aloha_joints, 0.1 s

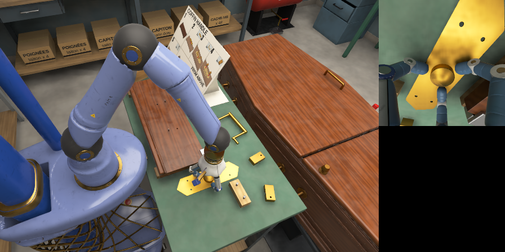R joints -1 30 -28 121 24 34 -134, 417 -149 4, 0 0 -100, 0 100 0, 48, tips 0 -32 133, 28 16 133, -28 16 133. Torso joints 530. Base. Camera 187 -467 809, 25 56 -79, 92 -38 2
[-0.012, 0.527, -0.481, 2.114, 0.427, 0.594, -2.343, 0.34, 0.000, -0.032, 0.133, 0.028, 0.016, 0.133, -0.028, 0.016, 0.133, 0.530, 0.000, 0.000, 0.000]

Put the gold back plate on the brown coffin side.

[-0.012, 0.526, -0.481, 2.114, 0.427, 0.594, -2.343, 0.30, 0.000, -0.028, 0.133, 0.025, 0.014, 0.133, -0.025, 0.014, 0.133, 0.530, 0.000, 0.000, 0.000]
